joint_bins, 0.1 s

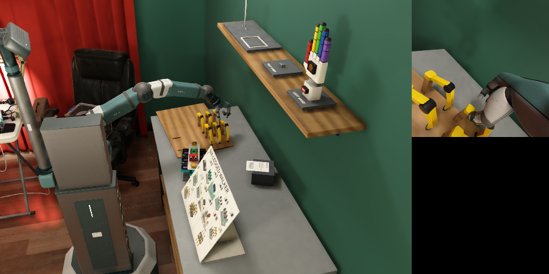R joints 72 60 49 32 6, 312 -738 135, 7 -1 -100, 22 -98 2, 19, tips 15 23 125, 15 71 126, 6 43 74. Torso joints 602. Base. Camera -1425 -339 1258, 80 -14 -58, -17 -99 0

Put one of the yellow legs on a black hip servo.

128 129 130 125 128 51 128 128 128 128 128 128 128 128 128 128 128 128 128
